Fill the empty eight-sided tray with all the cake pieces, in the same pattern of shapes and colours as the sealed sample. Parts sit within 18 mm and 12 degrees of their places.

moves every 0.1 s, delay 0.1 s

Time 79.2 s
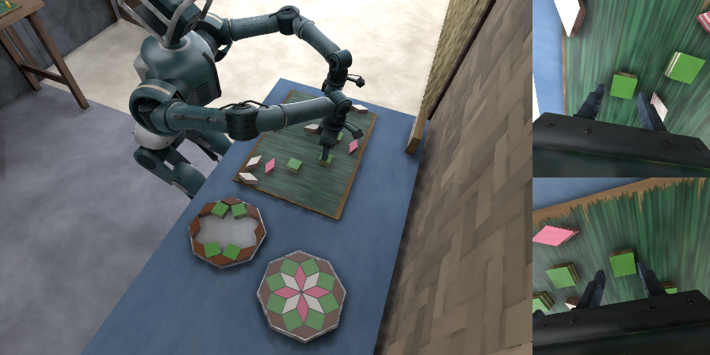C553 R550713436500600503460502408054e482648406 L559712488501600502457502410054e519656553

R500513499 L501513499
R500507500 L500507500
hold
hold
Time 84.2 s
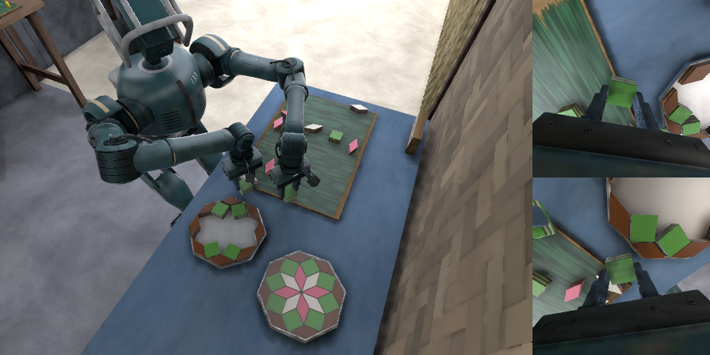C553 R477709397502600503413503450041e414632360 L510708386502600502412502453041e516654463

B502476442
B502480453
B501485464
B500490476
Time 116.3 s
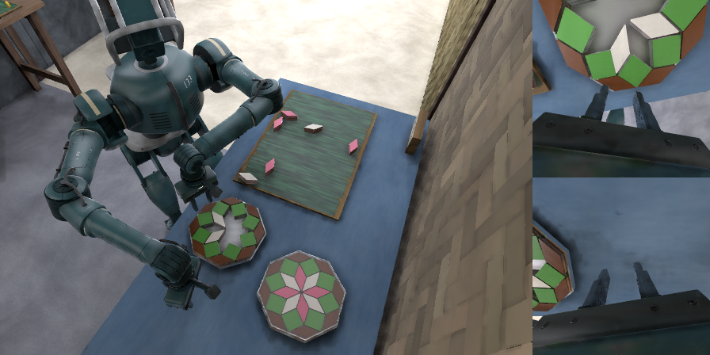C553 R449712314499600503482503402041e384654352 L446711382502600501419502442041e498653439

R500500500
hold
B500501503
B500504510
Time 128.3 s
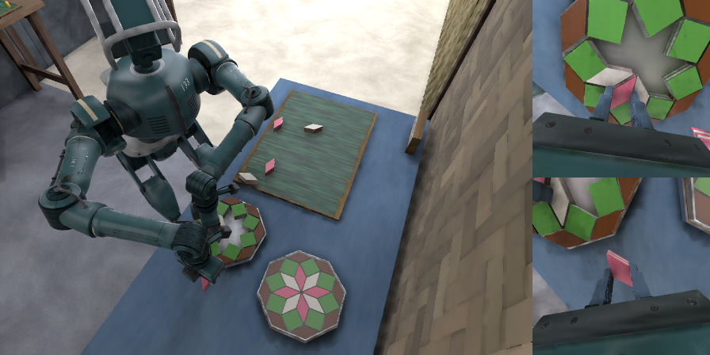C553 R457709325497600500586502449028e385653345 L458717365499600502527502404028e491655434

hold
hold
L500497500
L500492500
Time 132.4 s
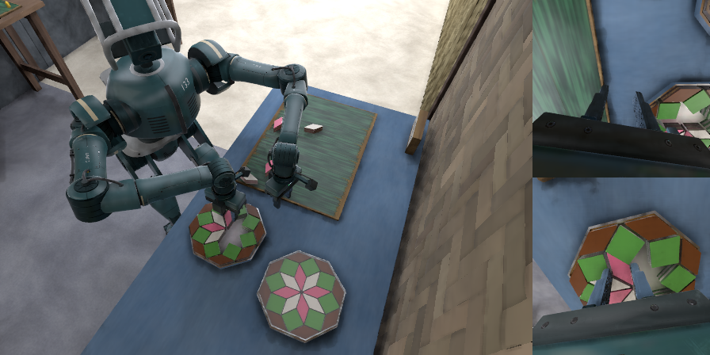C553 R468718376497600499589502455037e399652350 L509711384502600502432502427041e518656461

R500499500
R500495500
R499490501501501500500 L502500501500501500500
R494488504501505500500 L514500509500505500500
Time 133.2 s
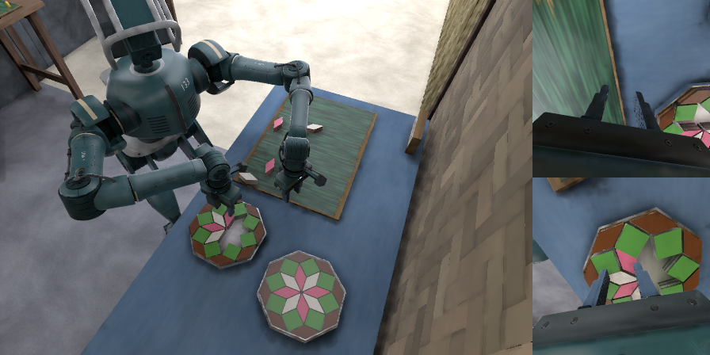C553 R464713379497600500584502446041e396649349 L518711391502600501424502435041e522656468

R497499502
L501500500500501500500
L500500500
L500500500
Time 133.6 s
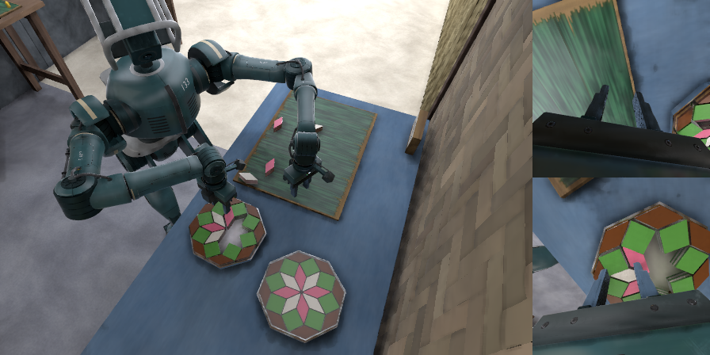C553 R462712380497600500580502440041e395648349 L523711394502600502420503440041e523657471

B500500501
B500500507
B500499519
B500498533
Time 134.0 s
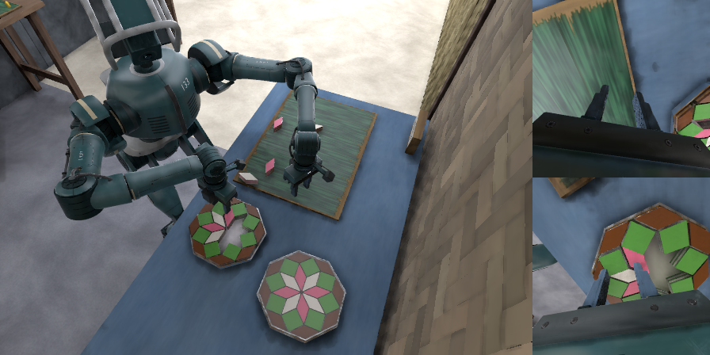C553 R462712381497600500580502440041e395648349 L523711395502600501420503440041e524657472

B501497546
B501497557
B501497566
B501497572
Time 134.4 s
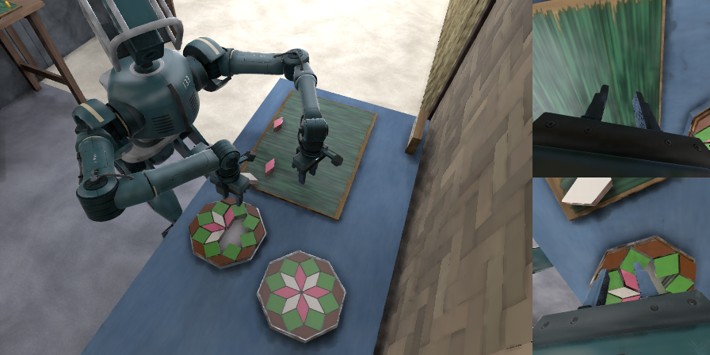C553 R472712388497600500587502451041e410648348 L531711410502600502428503430041e522657486

B501496576
B501496578
B501496576
B501496572
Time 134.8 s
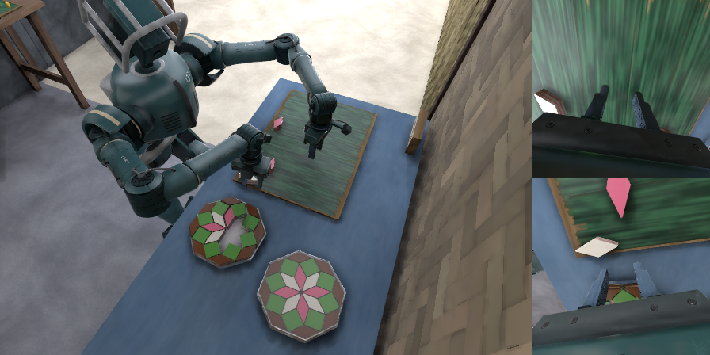C553 R487712404497600499596502471041e435648351 L540711438501600502445502417041e514657510

B501496565
B501497556
B501498544
B501498532
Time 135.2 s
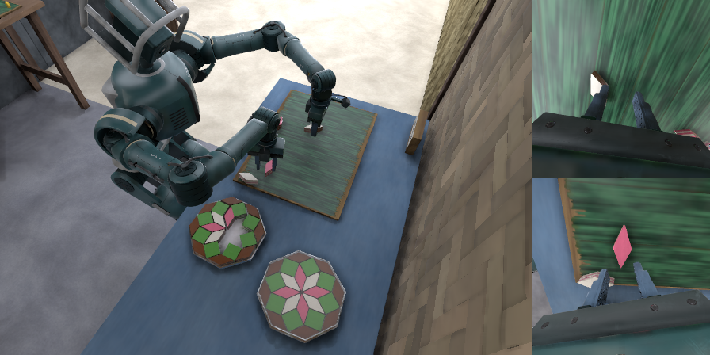C553 R498712420497600499599502490041e456648358 L543711464501600502462502407041e503657530

B500499518
hold
hold
hold
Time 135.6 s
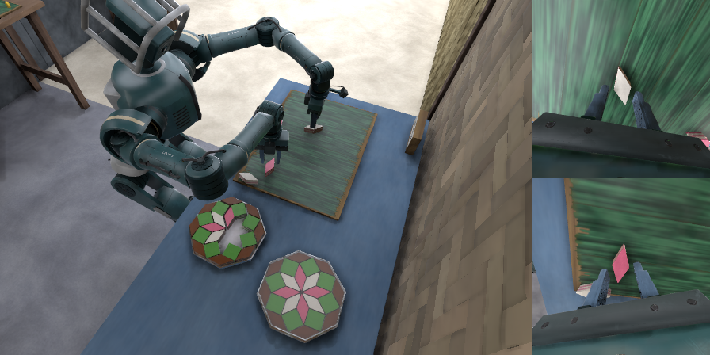C553 R500712426498600499600502496041e463648362 L542711472501600502468502405041e499657536

hold
hold
R500506500 L500506500
R500513500 L501512499
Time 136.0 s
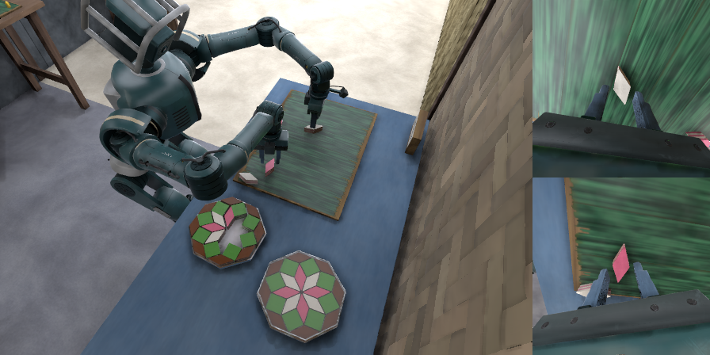C553 R500712426498600499600502496041e463648361 L543711472501600502468502405041e499657535

R500516500 L501515499
R500513500 L500513500
R500507500
L500503500
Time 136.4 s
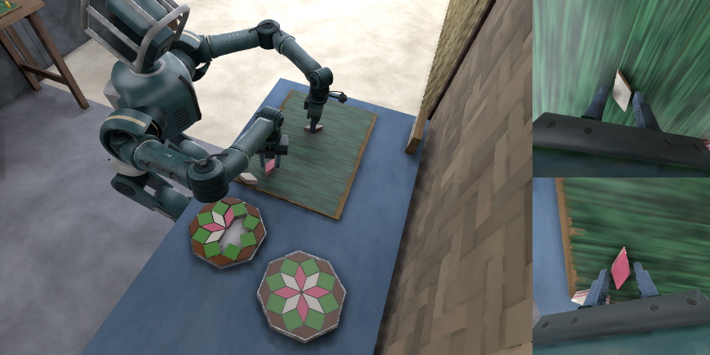C553 R500718426498600499600502496041e464651361 L543717472501600502468503405041e500659535

hold
L500500500
R500500500500500500483 L500500500500500500483
hold
hold
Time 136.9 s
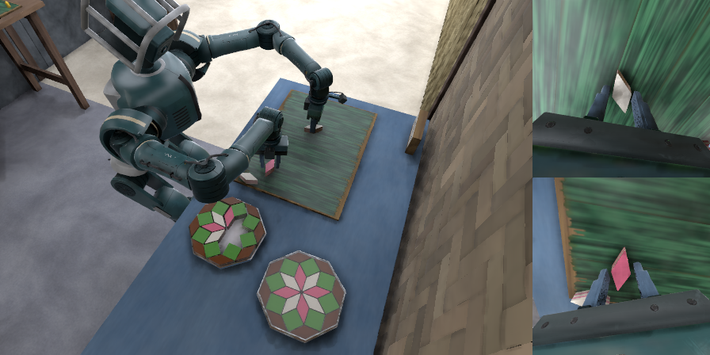C553 R500718426498600499600502496037e464651361 L543717472501600502468502405032e500659535

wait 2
L500500500500500500494
R500499500500500500494 L500499500
R500494500 L500493500
R500487500 L500487500
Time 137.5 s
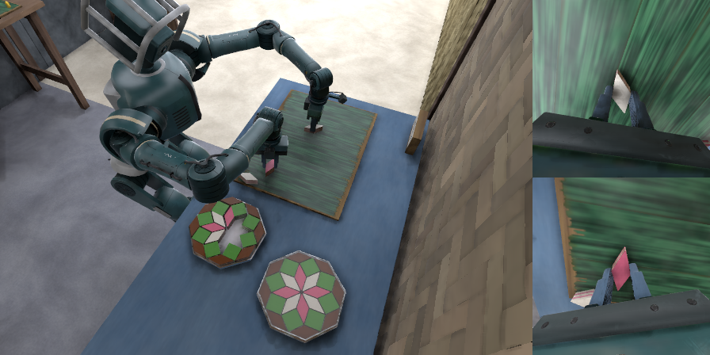C553 R500718426498600499600502496028e464651361 L543717472501600502468503405028e500659535

R499482500 L500483500
R500481499500499500500 L499482499500498501500
R501485496500491500500 L492485493500491501500
R503490493500482501500 L483490486500482500500
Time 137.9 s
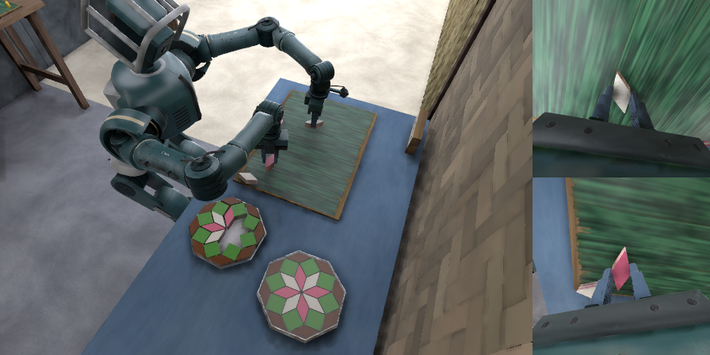C553 R500710425498600499600502498028e463648361 L542710471500600502470502405028e499657535

R504495489500475501500 L473495477500475500500
R505499487500471500500 L466497470500470500500
R506501485500470499500 L462499467500468500500
R506501484499470500500e495502493 L463500467500468500500
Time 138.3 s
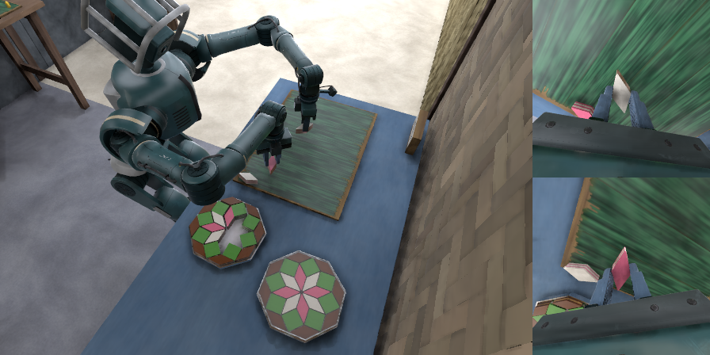C553 R502709421498600498594503534028e461649359 L531708461500600502507502400028e500654532

R504500488499473500500 L470500473500471501500
R503500492500478500500 L479500481500477501500
R501500496500487500500 L489500490500486500500
R501500498500495500500
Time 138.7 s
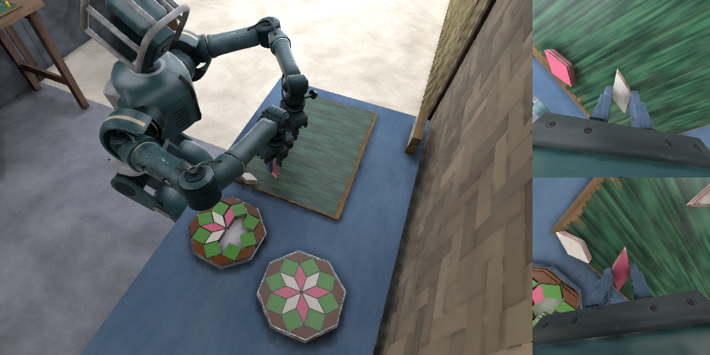C553 R504709416499600497576503565028e460651356 L521708451499600502543502410028e500652526

hold
hold
B500500499
B500496491
B500490477
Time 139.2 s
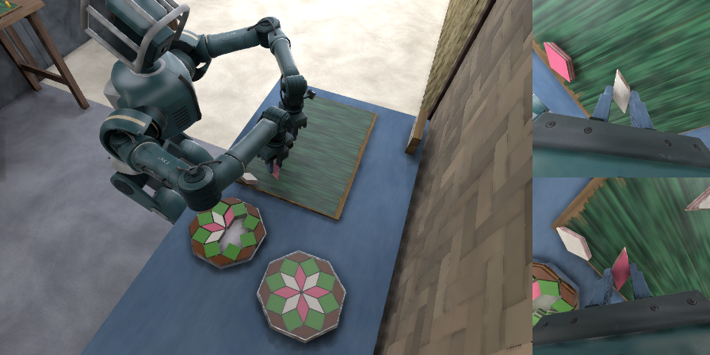C553 R504709416499600497575503566028e459651356 L520708451499600502545502411028e500652525

B499483460
B499478446
B499473436
B498471430
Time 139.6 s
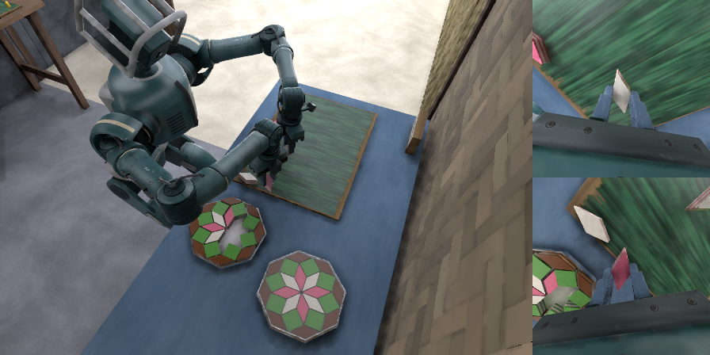C553 R497709400499600497581503558028e446651345 L517708433499600502536502407028e504652508

B498470428
R499499501 B498471431
B499474439
B499480450
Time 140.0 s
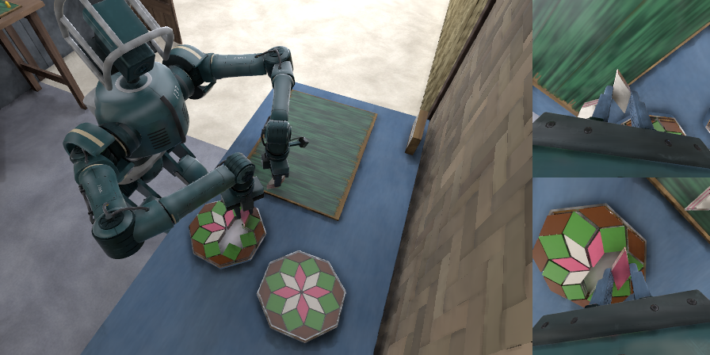C553 R478709369498600498591502540028e417651326 L504708398500600503516503401028e507652474

B499486465
B499493481
hold
hold
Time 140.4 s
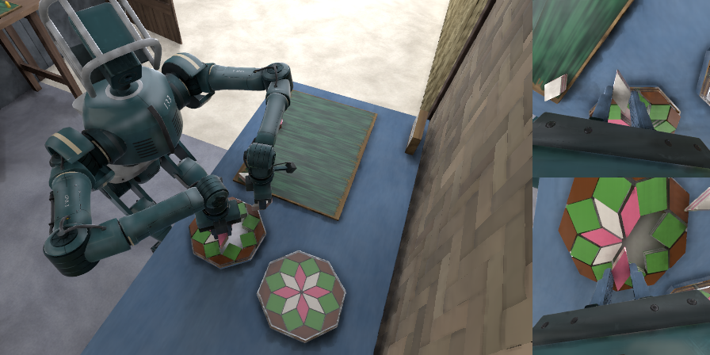C553 R465709355498600498595502530028e400651319 L494708380500600503505503400028e506651456

hold
hold
R500501500
R499506500
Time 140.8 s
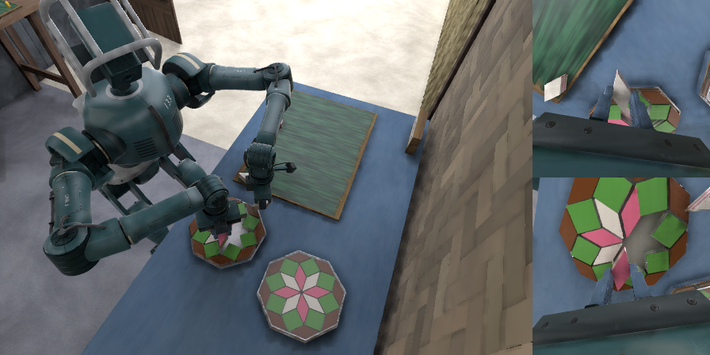C553 R466709355498600498595503530028e400651319 L495708381500600502505502400028e506652457

R499512499
R499515498
R500514499
R500511500
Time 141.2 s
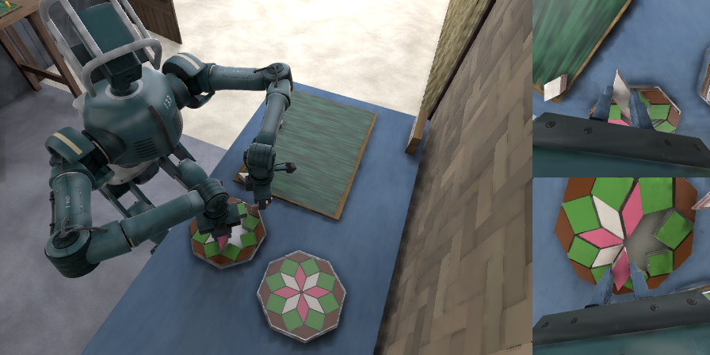C553 R465713355498600498595503530028e400653319 L495708381500600502505502400028e506652457

R501509500
R501507499
R501505499
R500503500
